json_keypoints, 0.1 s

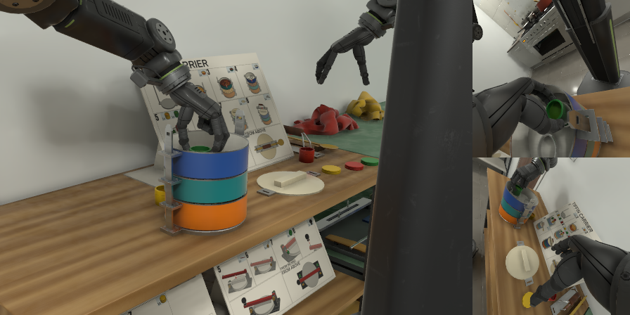R 517 -155 242, 0 0 -100, 28 96 0, 81, tips 13 -10 103, 18 89 104, 3 89 105, -11 90 102, -24 88 86. L 342 198 151, 2 0 -100, 41 91 1, 33, tips 13 -16 104, 20 -62 105, 6 -61 105, -8 -36 47, -18 -35 43. Base. Camera -537 379 414, 92 -26 -29, -26 -96 3
{"right": {"points": [516.3, -155.0, 362.3, 502.3, -203.6, 242.4, 530.7, -107.1, 242.2], "thumb": [12.6, -10.3, 103.3], "index": [17.7, 89.0, 104.3], "middle": [3.3, 89.5, 105.3], "ring": [-10.5, 89.9, 102.2], "little": [-23.7, 87.8, 85.8]}, "left": {"points": [340.1, 197.4, 270.6, 353.1, 222.0, 150.9, 331.2, 173.7, 150.4], "thumb": [12.9, -15.7, 104.3], "index": [19.9, -61.6, 105.0], "middle": [5.6, -61.0, 104.9], "ring": [-8.2, -35.9, 46.8], "little": [-18.5, -35.0, 43.1]}, "base": [0.0, 0.0, 0.000]}

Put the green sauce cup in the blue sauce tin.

{"right": {"points": [516.2, -155.1, 362.4, 502.2, -203.7, 242.5, 530.6, -107.2, 242.3]}, "left": {"points": [340.1, 197.2, 268.1, 350.1, 215.1, 148.3, 334.3, 180.3, 147.9], "thumb": [14.0, -32.8, 100.4], "index": [18.7, -53.3, 103.3], "middle": [5.5, -52.7, 102.5], "ring": [-8.2, -36.0, 46.5], "little": [-18.2, -35.0, 43.2]}}
